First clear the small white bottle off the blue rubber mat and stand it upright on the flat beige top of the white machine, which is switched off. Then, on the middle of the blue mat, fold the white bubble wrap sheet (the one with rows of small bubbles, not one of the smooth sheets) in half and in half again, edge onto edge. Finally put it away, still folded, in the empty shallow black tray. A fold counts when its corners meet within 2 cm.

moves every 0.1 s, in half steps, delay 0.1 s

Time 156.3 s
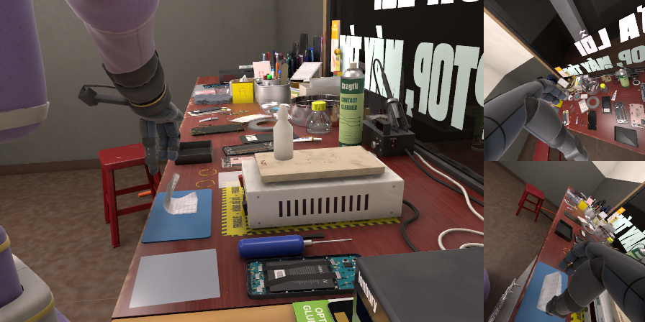C519 R462556412499600500516500599050t514500605i526565607m507565607e473478324 L449421487500600499434500425082t517511604i526408607m507408607e378422495

R494494499500466500500
R496496499500474500500
R498496500500488500500
R496498499
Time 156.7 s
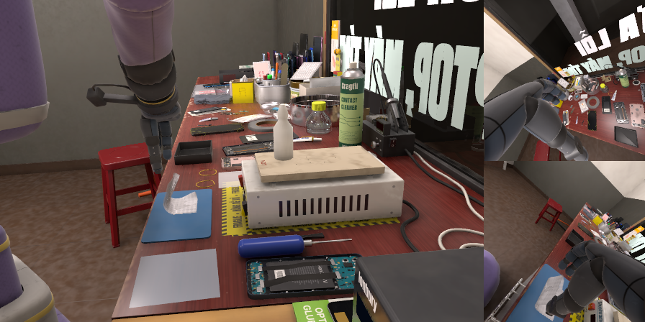C519 R462555412499600499495500600050t514500605i526565607m507565607e476474326 L449421487500600499434500425082t517511604i526408607m507408607e378422495

hold
R496498499
hold
R498502500t502507500i500496500m500496500
R502520500500498500500t502512500
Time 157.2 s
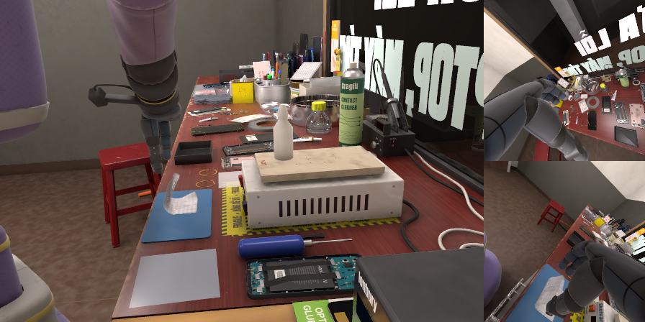C519 R462556412499600499495500600048t515501605i526564607m507564607e476474326 L449421487500600499434500425082t517511604i526408607m507408607e378422495

R508540502t502512500
R512552501t501513500
R510552500500498498500t501501500i500499500
R508546500t501501500i500496500m500497500
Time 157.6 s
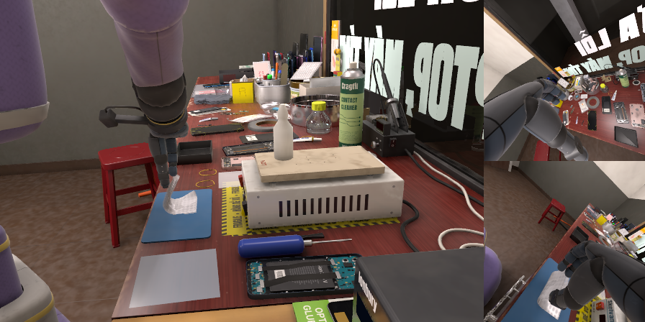C519 R464566412499600499493500600031t516514606i526561607m507561607e475479329 L449421487500600499434500425082t517511604i526408607m507408607e378422495

R506540501500498500500t501500500m500496500
R502534500i500496500
R498526500t500503500i500497500m500497500
R496514499i500497500
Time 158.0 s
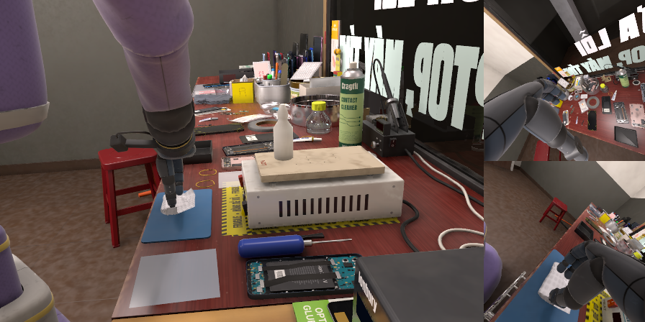C519 R465574412498600499492500600028t517514606i526557607m507557607e474483333 L449421487500600499434500425082t517511604i526408607m507408607e378422495

R496502499t500503500m500498500
Ri500497500m500498500
Rm500498500
R498498500t500502500m500498500
R498502500i500498500m500498500
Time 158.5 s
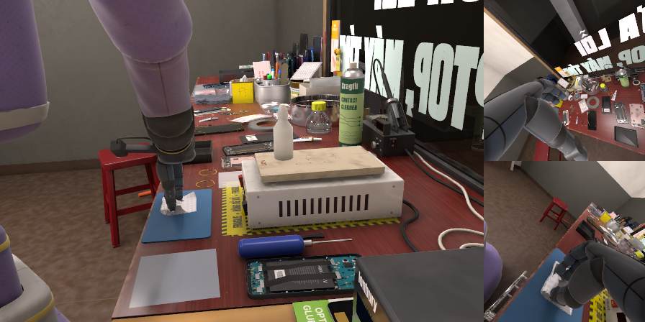C519 R465575412499600499492501600022t517516606i526554607m507554607e474483333 L449421487500600499434500425082t517511604i526408607m507408607e378422495

R498506500
R496508499t500502500i500498500m500498500
R496510499
R498498500500500500500i500499500m500499500
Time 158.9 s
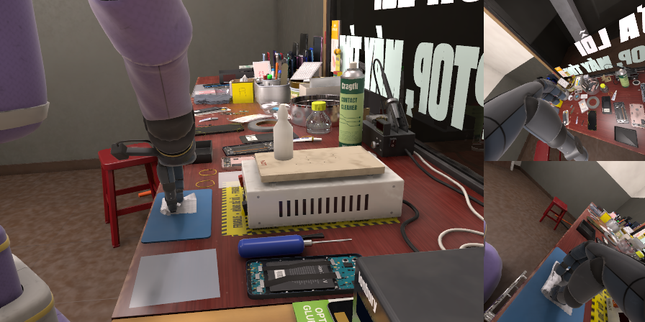C519 R465576412498600500492500600018t517517606i526551606m507551606e474484334 L449421487501600499434500425082t517511604i526408607m507408607e378422495

Rt500502500i500499500m500499500
hold
R496498499t500502500i500498500
Rt500502500m500499500
Rm500499500
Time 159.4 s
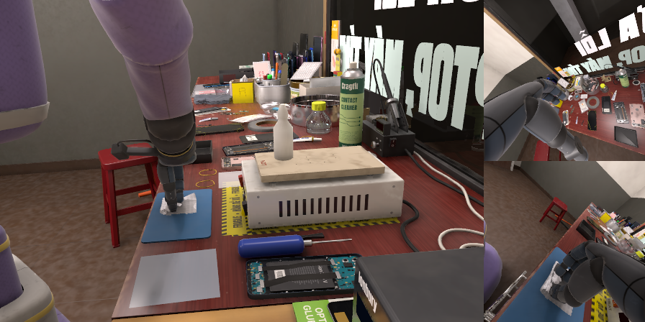C519 R465576412498600500492500600014t517520606i526549606m507549606e474484333 L449421487500600499434500425082t517511604i526408607m507408607e378422495

Rt500502500i500498500m500499500
R500498498m500499500
R506498500t500502500m500499500
R510500500m500499500
R512498501i500498500m500499500
R512498501t500502500m500499500
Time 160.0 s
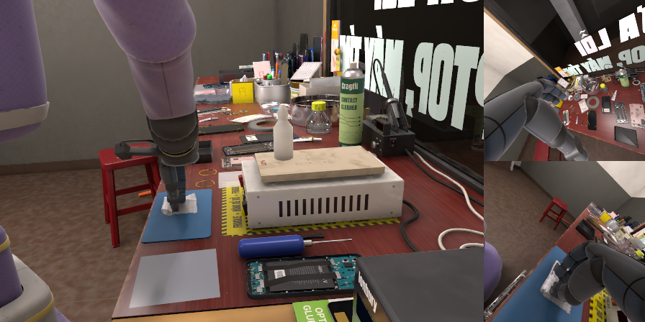C519 R468576412498600500492500600011t517521606i526548606m507548606e475483334 L449421487500600499434500425082t517511604i526408607m507408607e378422495

R512500501m500499500
R512498501m500499500
R515498500i500498500m500499500
Rt499502500
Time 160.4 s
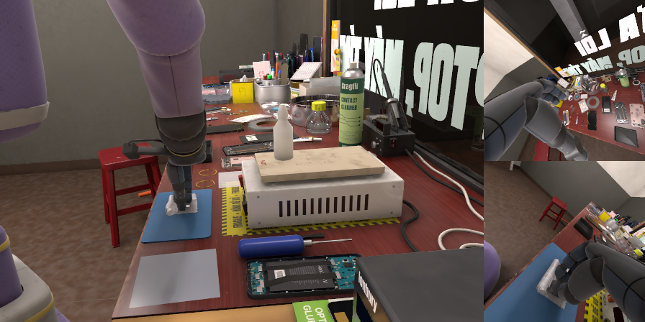C519 R471576412498600500492500600009t518522606i526547606m507547606e477481336 L449421487500600499434500425082t517511604i526408607m507408607e378422495

R502498499m500499500
Rm500499500
Ri500498500m500498500
Rt500502500
R496484501t500501499i500501500m500501500
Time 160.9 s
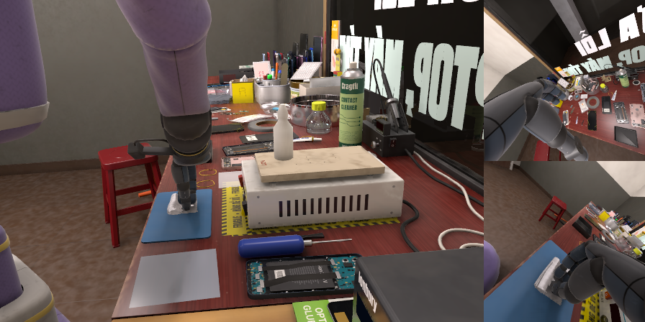C519 R472576412498600500492500600007t517523606i526545607m507545607e477481336 L449421487500600499434500425082t517511604i526408607m507408607e378422495

R496464501t499498500i500509501m500509501
R491452502t499494500i500516500m500512500
R487448503t499493500i500516500m500515500
R475448500t500495500m500511499
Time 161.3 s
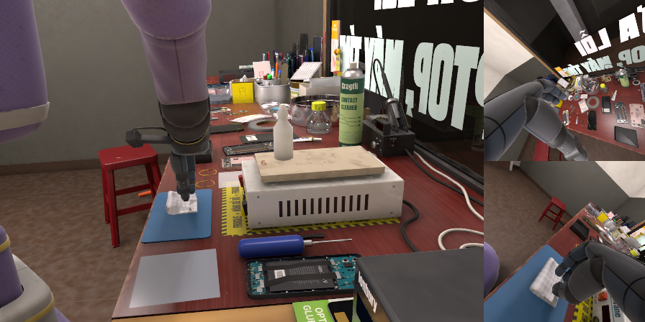C519 R471569412498600500492500600018t517521606i526555607m507555607e478477333 L449421487500600499434500425082t517511604i526408607m507408607e378422495

R461448499
R451462498
R451480498
R463492499
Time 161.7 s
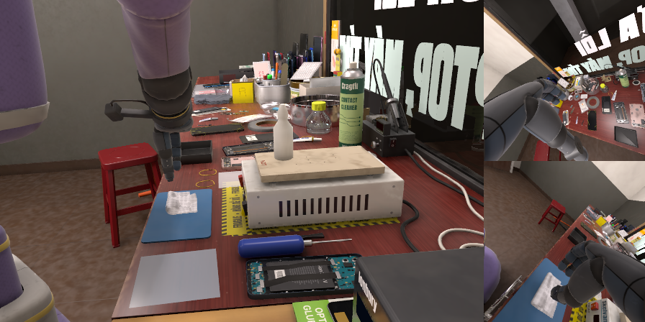C519 R463560412499600500492500600030t517517606i526563607m507563607e476476328 L449421487500600499434500425082t517511604i526408607m507408607e378422495

R482496500
hold
hold
hold
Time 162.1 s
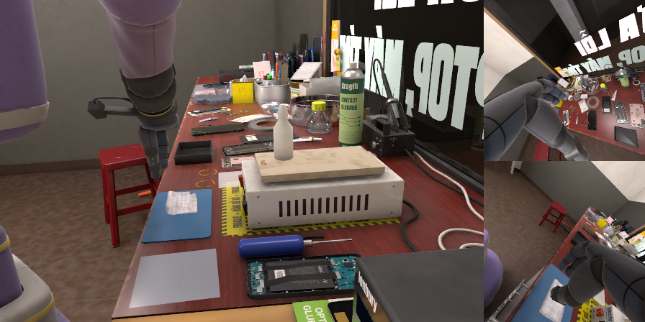C519 R460560412499600500492500600030t517517606i526563607m507563607e476477328 L449421487500600499434500425082t517511604i526408607m507408607e378422495

hold
R496498499
hold
R496498499
R496498499
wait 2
R498512500
R500534500500500498500
R502546499501498496500
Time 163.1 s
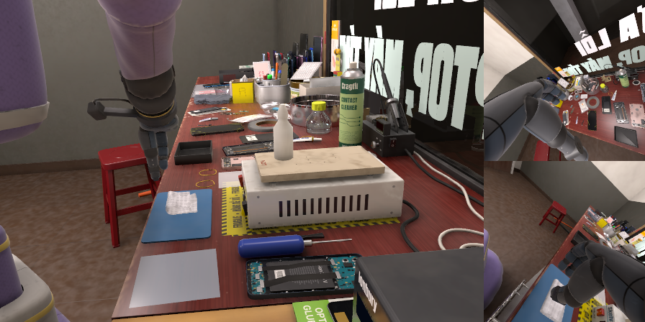C519 R460562412499600500492500600030t517517606i526563607m507563607e475479328 L449421487500600499434500425082t517511604i526408607m507408607e378422495

R502544500
R504536501
R506526501
R508516502
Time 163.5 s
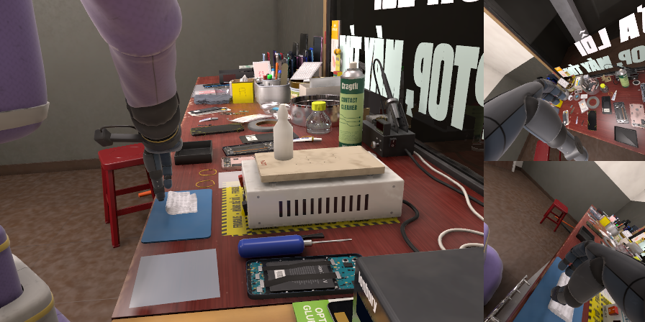C519 R461571412500600500491500600030t517517606i526563607m507563607e473483331 L449421487500600499434500425082t517511604i526408607m507408607e378422495

R510508500
R513506499
R511506499
R510508500
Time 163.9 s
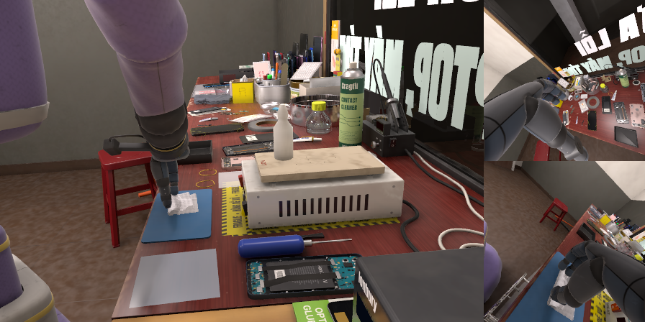C519 R464574412500600500491500600030t517517606i526563607m507563607e474483333 L449421487500600499434500425082t517511604i526408607m507408607e378422495

R508508502
hold
R500500500
hold
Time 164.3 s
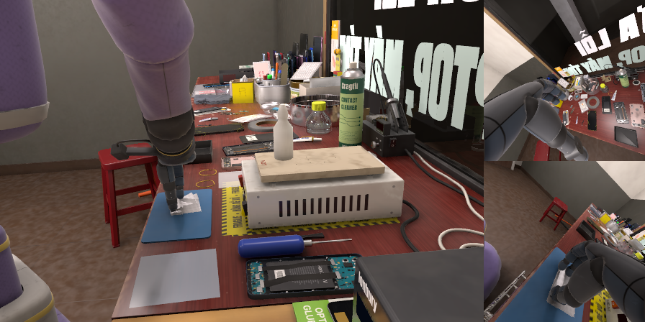C519 R466575412500600500491500600030t517517606i526563606m507563606e475483334 L449421487501600499434500425082t517511604i526408607m507408607e378422495

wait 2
R498502500
R498508500t499500500
R496514499
R497516497
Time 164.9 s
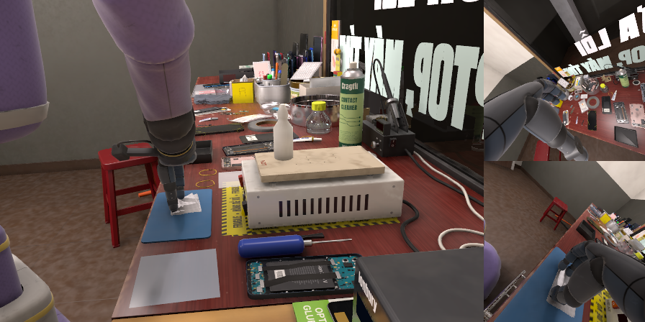C519 R466576413500600500491500600030t517517606i526563606m507563606e475484334 L449421487501600499434500425082t517511604i526408607m507408607e378422495

R497518495
R497520495
Rt498502500
Rm500501501
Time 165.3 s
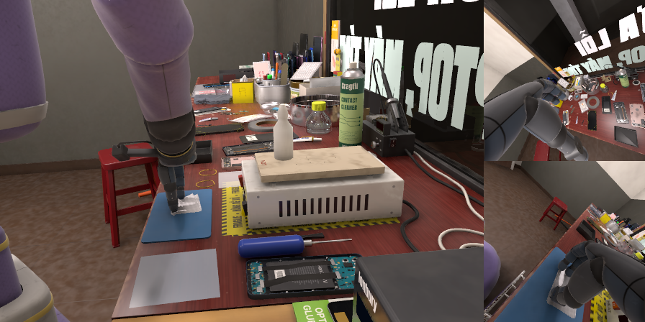C519 R466576413500600500491500600031t517516606i526562606m507562606e475484335 L448421487501600499434500425082t517511604i526408607m507408607e378422495

hold
Rt498503500m500502501
Ri500502501
hold
R498498500t498502500i500504501m500504501
R499494498t498488500i500517500m500517500
R497490495t498477499i500523499m500525499
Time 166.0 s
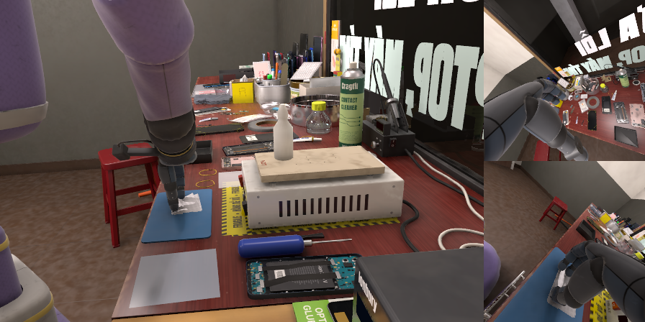C519 R466575413500600500491500600035t516516606i526567607m507567607e475484335 L449422487500600499434500425082t517511604i526408607m507408607e378422495

R496476493t499475498i500518499m500517499
R495462495t500482498i500507500m500507500
R499450498t502496500
R503444497t502503501i500499500m500499500
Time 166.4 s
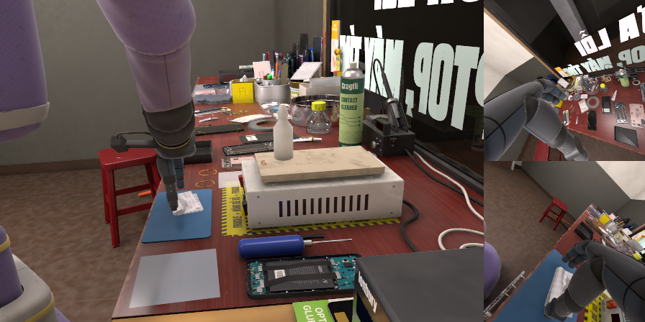C519 R466569412500600500491500600075t515493604i526584607m507584607e476480331 L449421487501600499434500425082t517511604i526408607m507408607e378422495

R505446495
R505454495
R500470498
R498486500
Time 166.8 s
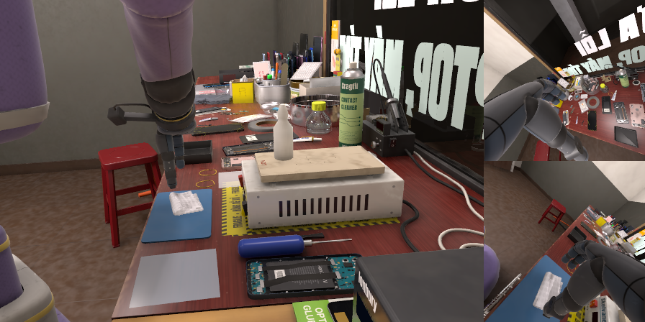C519 R467560411500600500491500600071t517497605i526583606m507583606e478473329 L449421487500600499434500425082t517511604i526408607m507408607e378422495

hold
hold
R498500500500498500500t500499500i500501500m500501500
R498518501500486500500t500496500i500504500m500504500
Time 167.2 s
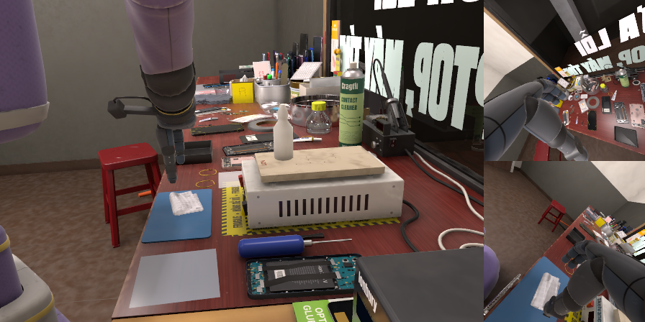C519 R468560411500600500491500600071t517497605i526583606m507583606e478473329 L449421487500600499434500425082t517511604i526408607m507408607e378422495

R497536503498474500500
R500540502499472498500t500498500
R501538502500478498500
R500534500
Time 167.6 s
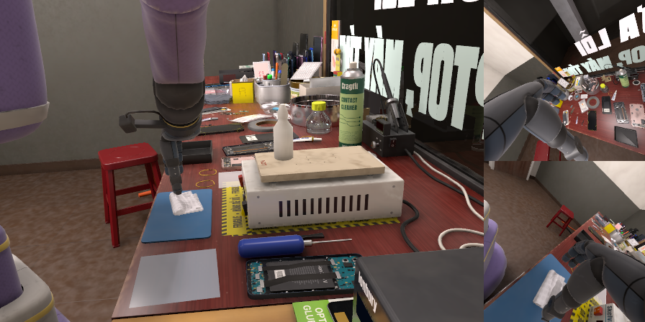C519 R468568412500600500473500596078t517493606i526587606m507587606e482473337 L449421487500600499434500425082t517511604i526408607m507408607e378422495

R500530500
R496530499
R496526499
R496514499
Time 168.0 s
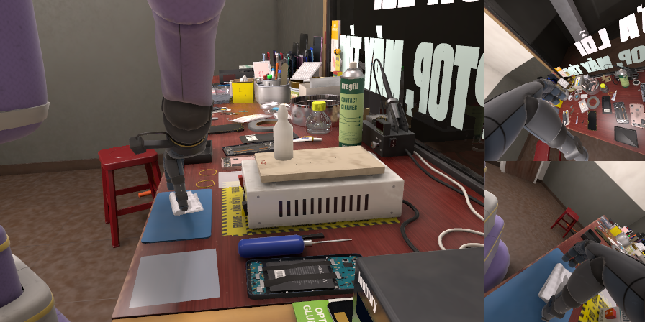C519 R468574412500600500472500596078t517494606i526587606m507587606e482476342 L449421487500600499434500425082t517511604i526408607m507408607e378422495

hold
hold
hold
R496498499
Rt501505500i500494500m500494500
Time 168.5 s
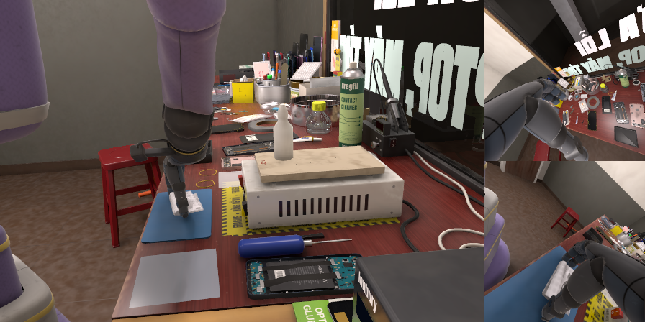C519 R468576412500600500472500596078t517494606i526587606m507587606e482476342 L449421487500600499434500425082t517511604i526408607m507408607e378422495

Rt502510500i500488500m500488500
Rt502511500
hold
hold
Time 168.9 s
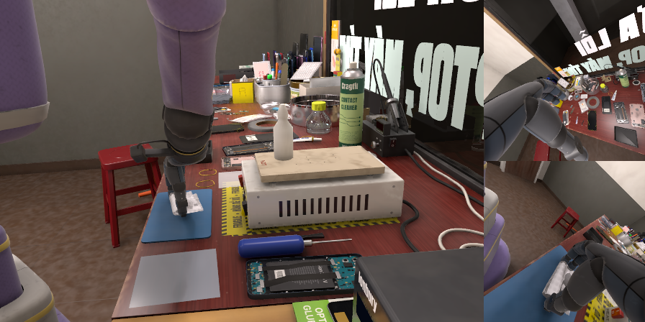C519 R468576412500600500472500596055t519505606i526575606m507575606e482476343 L449421487500600499434500425082t517511604i526408607m507408607e378422495

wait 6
R496496501
hold
hold
hold
R496480501
R495462505
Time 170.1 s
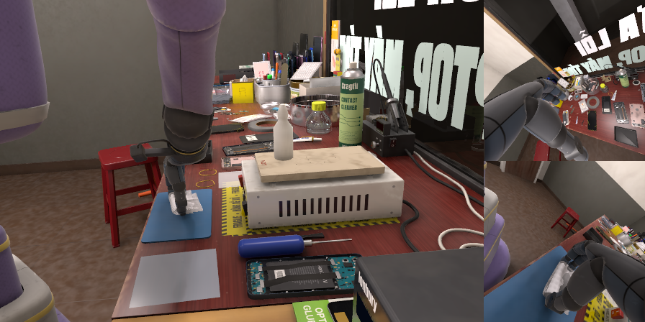C519 R468574412500600500472500596055t519505606i526575606m507575606e482476342 L449421487500600499434500425082t517511604i526408607m507408607e378422495

R494454515
R495454528
R494458533500498500500
R494466532
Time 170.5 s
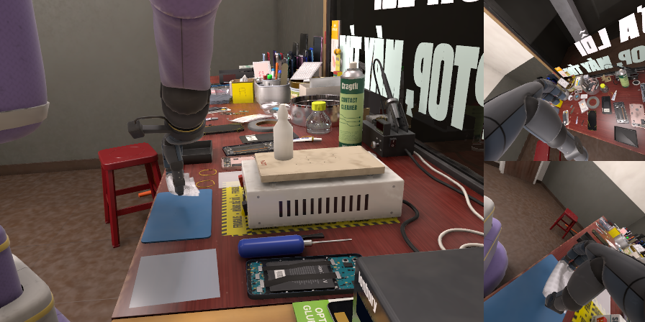C519 R468565417500600500471500596055t519505606i526575606m507575606e482474340 L449421487500600499434500425082t517511604i526408607m507408607e378422495

R495480519
R496490507
hold
hold
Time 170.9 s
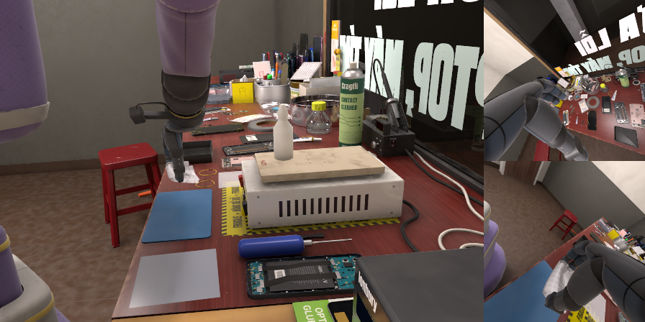C519 R467563420500600500471500596055t519505606i526575606m507575606e483474341 L449421487500600499434500425082t517511604i526408607m507408607e378422495

R493494527500504500500
R490492557500508500500
R484490581500512500500
R483488595500514498500
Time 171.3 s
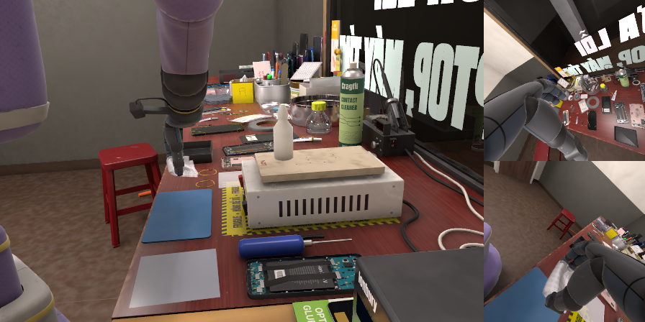C519 R465562433500600500478500597055t519505606i526575606m507575606e482479347 L449421487500600499434500425082t517511604i526408607m507408607e378422495

R483488601500514498500
R485488601500514500500
R485486601500514500500
R485486603500514498500
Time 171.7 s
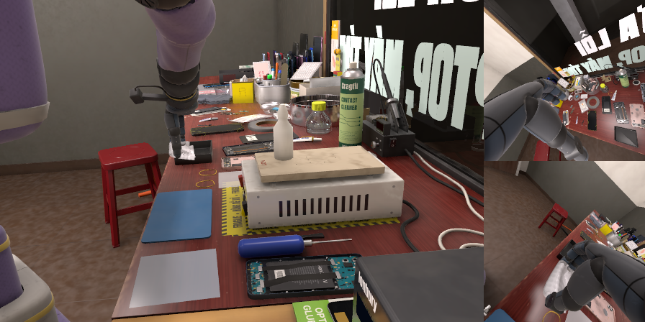C519 R463560452500600500487500599055t519505606i526575606m507575606e478487362 L449421487500600499434500425082t517511604i526408607m507408607e378422495

R484490599500514498500e476520589
R485494595500510498500
R490498590
R492502582500502500500
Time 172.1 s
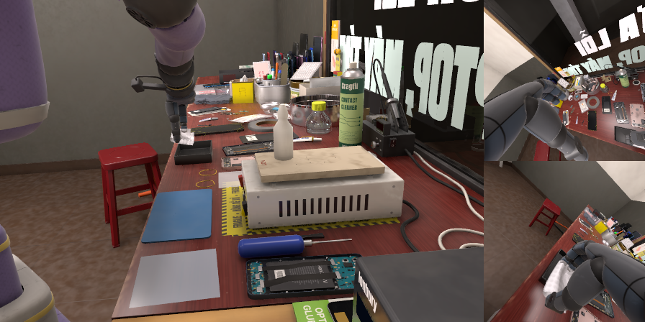C519 R461559473500600499494501600055t519505606i526575606m507575606e473490381 L449421487500600499434500425082t517511604i526408607m507408607e378422495

R492502566
R494500550
R496500526
R498498508
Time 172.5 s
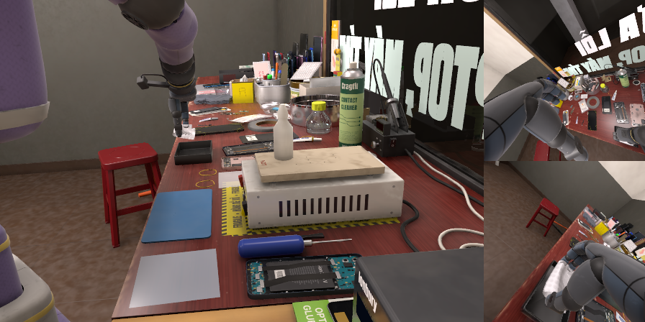C519 R460560484500600499494501600055t519505606i526575606m507575606e468490392 L449421487501600499434500425082t517511604i526408607m507408607e378422495

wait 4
R499498498
hold
hold
hold
R506516501
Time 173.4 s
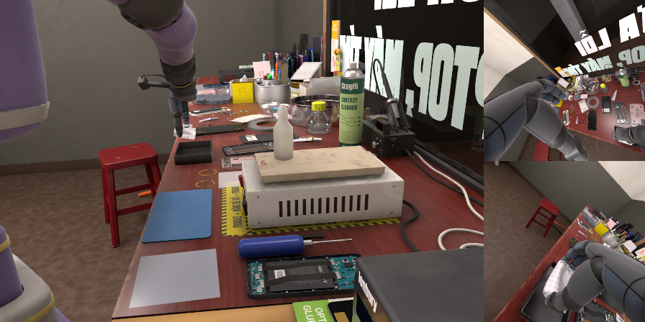C519 R460561484500600499494501600055t519505606i526575606m507575606e468490392 L449421487501600499434500425082t517511604i526408607m507408607e378422495

R511534505
R509540504
R507534504
R504528501
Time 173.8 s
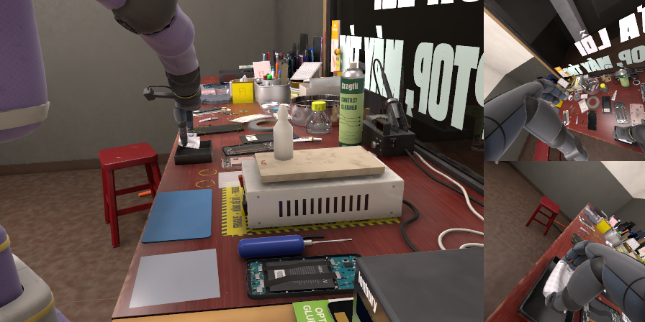C519 R463569485500600499494501600055t519505606i526575606m507575606e464492396 L449421487500600499434500425082t517511604i526408607m507408607e378422495

R500524500500500498500
R499522498
R499520498
R499510498
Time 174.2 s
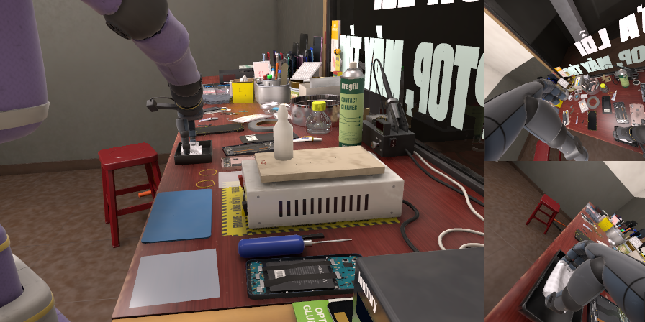C519 R463574485500600499494501600055t519505606i526575606m507575606e460494399 L449421487501600499434500425082t517511604i526408607m507408607e378422495

hold
hold
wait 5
Rt499493500i500505500m500505500
hold
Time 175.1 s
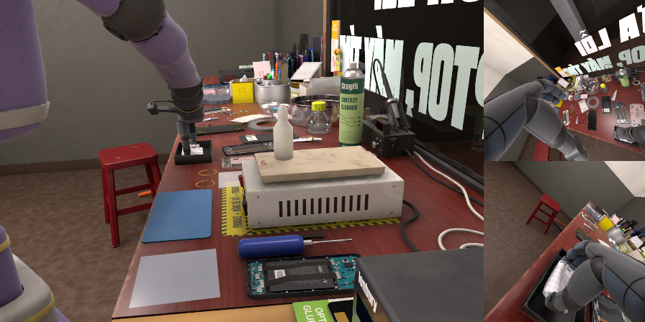C519 R463575485500600499494501600055t519505606i526575606m507575606e460494399 L449421487501600499434500425082t517511604i526408607m507408607e378422495

R496496499
hold
hold
hold
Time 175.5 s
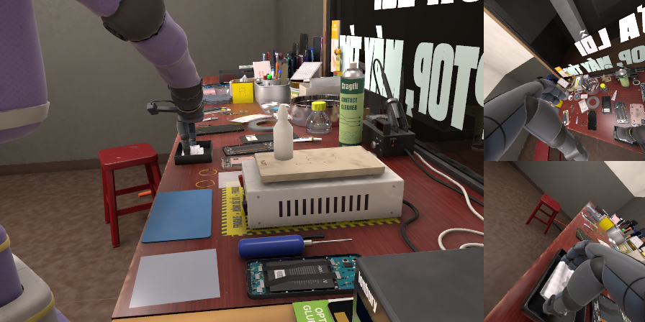C519 R463575485500600499494501600066t518498606i526580606m507580606e460494399 L449421487501600499434500425082t517511604i526408607m507408607e378422495

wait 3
R499476498
R499458498
R499450498
R497452497
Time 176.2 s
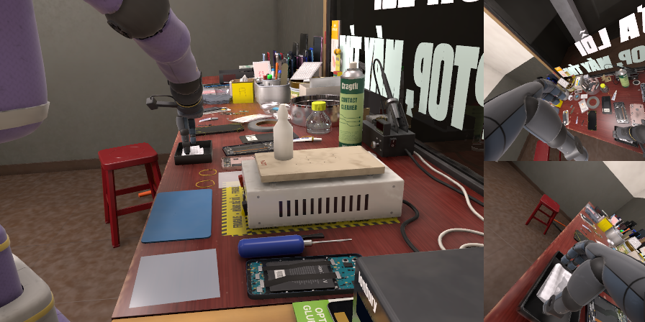C519 R463569485501600500494501600066t518498606i526580606m507580606e464492396 L449421487501600499434500425082t517511604i526408607m507408607e378422495

R497442497e530478487
R496434499e532472487
R496436499
R497446497
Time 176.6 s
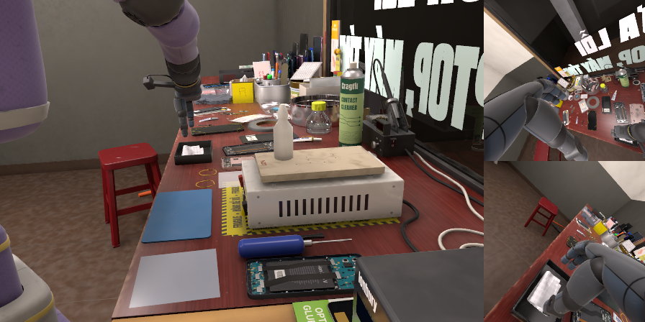C519 R463557485501600500495500600066t518498606i526580606m507580606e470487393 L449421487501600499434500425082t517511604i526408607m507408607e378422495

R499468498
hold
hold
hold
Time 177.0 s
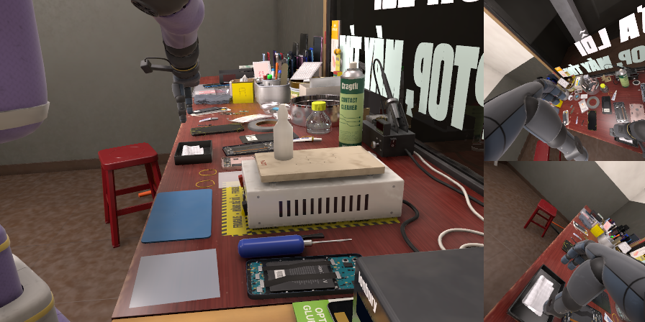C519 R463552485501600500495501600066t518498606i526580606m507580606e472486392 L449421487501600499434500425082t517511604i526408607m507408607e378422495

hold
hold
hold
hold
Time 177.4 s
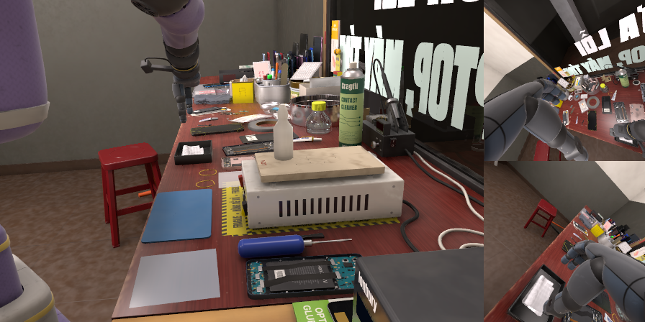C519 R463552485501600500495501600066t518498606i526580606m507580606e472486392 L449421487500600499434500425082t517511604i526408607m507408607e378422495

hold
hold
hold
hold
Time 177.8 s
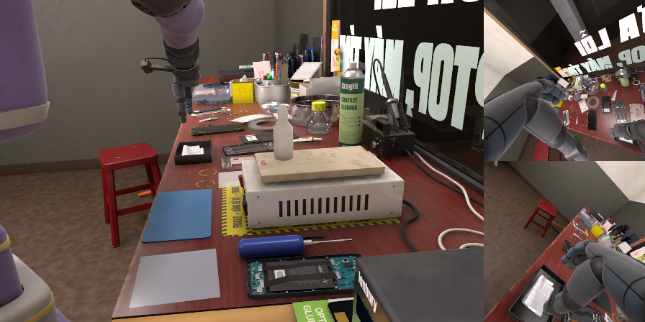C519 R463552485501600500495501600066t518498606i526580606m507580606e472486392 L449421487501600499434500425082t517511604i526408607m507408607e378422495

done
